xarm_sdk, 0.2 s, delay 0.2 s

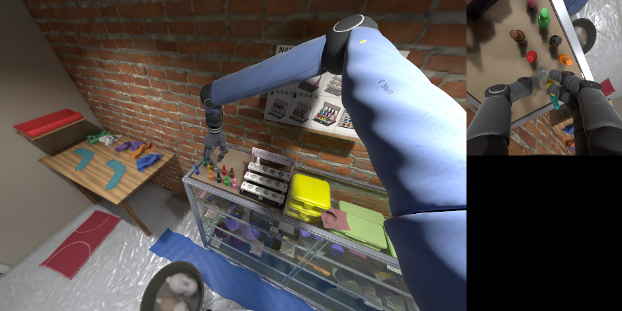R 772 92 1200, -3 4 -100, -50 87 5, 16, tips 0 -20 177, 15 18 178, -15 19 179. Base. Head 0 40. Camera 144 -3 1768, 76 0 -65, 0 -100 0
arm.set_servo_cartesian([772.2, 92.4, 1200.0, 177.1, -0.2, -150.0])
arm.set_gripper_position(89)
arm.move_thumb(0.0, -20.0, 176.7)
arm.move_index(15.2, 18.0, 178.3)
arm.move_middle(-15.2, 19.0, 178.6)
base.move(0.0, 0.0, 0.0)
head.move(0.0, 40.2)

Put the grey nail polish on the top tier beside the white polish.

arm.set_servo_cartesian([769.9, 90.2, 1190.7, 177.1, -0.3, -150.1])
arm.move_thumb(0.0, -19.5, 176.5)
arm.move_index(15.2, 17.4, 177.7)
arm.move_middle(-15.2, 18.3, 178.6)
base.move(-0.1, 0.0, 0.0)
head.move(0.1, 40.1)
